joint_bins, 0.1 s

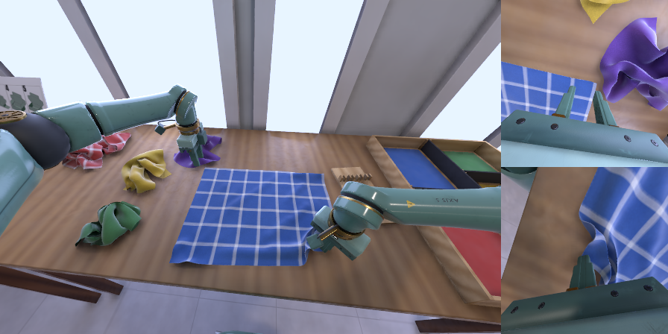R joints 94 48 -105 129 -136 92 -79, 380 -182 14, 0 0 -100, 71 71 0, 0. L joints 102 31 -99 68 -117 98 -83, 625 233 82, 0 0 -100, 100 0 0, 34. Torso joints 238. Base. Head 5 45. Camera 191 7 494, 70 6 -71, 9 -100 0

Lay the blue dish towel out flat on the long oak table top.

128 129 128 129 128 128 128 0 128 128 128 128 128 128 128 79 128 128 128 128 128 128
